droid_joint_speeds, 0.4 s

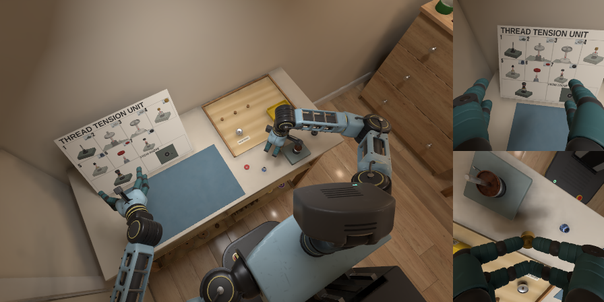R joints 55 55 -61 120 -108 99 118, 405 -201 837, 0 0 -100, -50 86 0, 9, tips 19 -13 109, 19 12 107, -19 5 108, -19 -4 108. L joints 88 104 -88 143 -143 51 -25, 480 361 1010, 88 9 -47, 11 -99 0, 112, tips 19 66 131, 19 -66 131, -19 -66 131, -19 66 131. Torso joints 625. Base. Camera 97 206 1822, 36 -21 -91, -51 -86 0

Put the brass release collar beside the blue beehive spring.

[-0.08, -0.14, -0.11, -0.15, -0.17, -0.11, -0.01, 1.00, 0.000, 0.000, 0.000, 0.000, 0.000, 0.000, 0.000, 0.000, 0.000, 0.000, 0.000, 0.000, 0.00, 0.00, 0.00, 0.00, 0.00, 0.00, 0.00, 0.00, 0.000, 0.000, 0.000, 0.000, 0.000, 0.000, 0.000, 0.000, 0.000, 0.000, 0.000, 0.000, 0.000, 0.000, 0.000, 0.000]
